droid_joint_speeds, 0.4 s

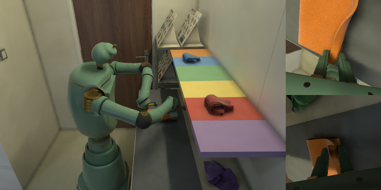R joints 89 27 -91 86 105 -57 69, 573 -10 910, 19 55 -81, 10 -83 -55, 21. L joints 108 -13 -111 90 142 -115 139, 360 -26 911, 0 46 -89, 4 -89 -46, 21. Torso joints 291. Base. Camera 408 -1250 1767, -4 87 -49, 100 3 -3

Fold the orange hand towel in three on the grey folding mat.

[0.29, -0.08, -0.19, 0.12, -0.10, -0.34, 0.49, 0.75, 0.00, 0.28, 0.24, 0.30, -0.26, 0.24, -0.05, 0.75, -0.001, 0.000, 0.000, 0.000]
